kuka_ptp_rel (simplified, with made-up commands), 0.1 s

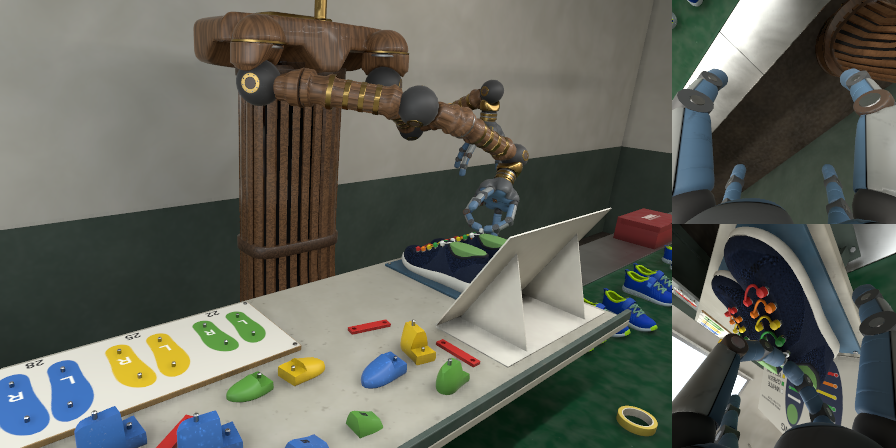R joints -37 88 -118 50 91 -110 73, 547 243 121, 18 -70 -70, 97 22 3, 5, tips 0 -12 163, 123 0 173, -1 12 163, -123 0 173. L joints -57 -66 103 136 81 -116 97, 267 605 220, 0 0 -100, 0 -100 0, 195, tips 0 110 179, 110 0 179, 0 -110 179, -110 0 179. Torso joints 490. Base. Camera 1336 -947 557, -74 60 -31, 62 79 4

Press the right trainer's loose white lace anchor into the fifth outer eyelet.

R: PTP_REL {A1 -0.22, A2 -0.13, A3 0.00, A4 -0.43, A5 -0.07, A6 0.02, A7 -0.19}
R: GRIP(0.0)
R: SET_index({index_x 1.0, index_y 0.0, index_z -0.5})
R: SET_ring({ring_x -1.0, ring_y 0.0, ring_z -0.5})
